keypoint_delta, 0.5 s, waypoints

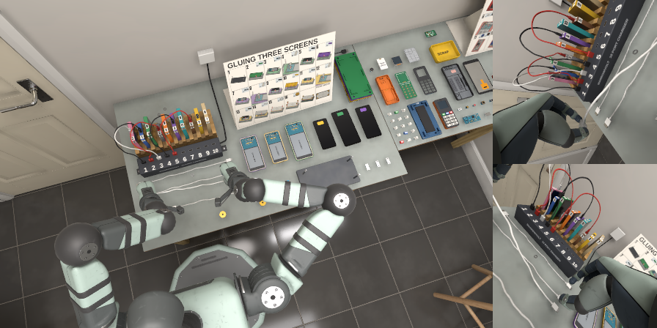R -49 1117 254, -12 99 -5, -37 0 93, 12, tips 12 22 105, 13 57 106, 5 36 63, -8 34 55. L -317 1117 190, -35 93 -10, 28 0 -96, 5, tips 12 -27 104, 14 -51 106, 5 -38 52, -8 -36 47. Base. Camera 1253, 2 96 26, 100 -2 0

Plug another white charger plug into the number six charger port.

R500514503500501507505500500t500500500i500500500m500500500r500500499 L535384511540512516543513507t502489497i501511496m500500500r500500500 B500500500
